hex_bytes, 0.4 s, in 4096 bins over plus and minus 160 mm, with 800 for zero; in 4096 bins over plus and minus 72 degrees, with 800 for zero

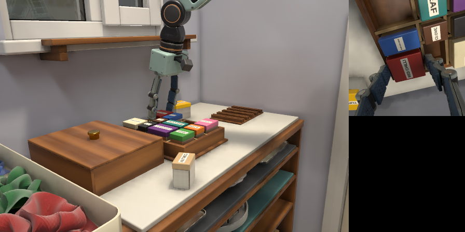R -45 216 837, -18 97 16, -64 0 -77, 67. Camera 1080, -1 27 96, 100 3 0

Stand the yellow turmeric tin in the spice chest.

7306555BC8197A4856711
